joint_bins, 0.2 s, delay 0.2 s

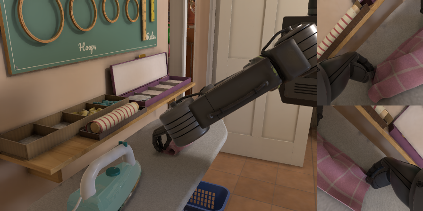R joints 52 40 -87 107 18 -71 82, 490 -118 892, 0 0 -100, 100 -4 0, 0, tips 14 38 101, 18 50 105, 4 48 104, -11 45 102, -23 47 92. L joints 53 33 -86 103 19 -70 79, 500 77 892, 0 -1 -100, -100 3 0, 0, tips 15 -37 102, 18 -48 105, 3 -48 105, -11 -42 102, -23 -44 92. Torso joints 835. Base. Camera 37 911 1366, 48 -82 -30, -87 -50 0

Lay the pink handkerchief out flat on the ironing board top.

127 129 128 130 127 127 129 45 128 120 130 128 133 129 128 132 129 128 132 128 128 132 128 127 129 128 130 126 127 129 42 127 137 130 129 122 129 128 124 128 128 124 128 128 124 128 128 128 128 128
